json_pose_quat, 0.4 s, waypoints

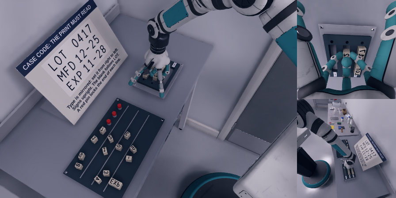R 663 -4 34, -3 8 -100, 86 -51 -7, 88, tips 0 -119 127, 112 -36 129, 10 14 146, 13 -17 94, -15 -6 146. Base. Camera 194 454 849, 41 -37 -83, -66 -75 0
{"arm": {"position": [0.663, -0.004, 0.034], "rotation": [0.042, -0.868, -0.495, -0.006], "gripper": 0.088, "thumb": [0.000, -0.119, 0.127], "index": [0.112, -0.036, 0.129], "middle": [0.010, 0.014, 0.146], "ring": [0.013, -0.017, 0.094], "little": [-0.015, -0.006, 0.146]}, "base": [0.000, 0.000, 0.000]}

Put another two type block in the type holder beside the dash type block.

{"arm": {"position": [0.663, -0.004, 0.035], "gripper": 0.095, "index": [0.112, -0.037, 0.129], "middle": [0.016, 0.023, 0.147], "little": [-0.024, -0.009, 0.145]}}
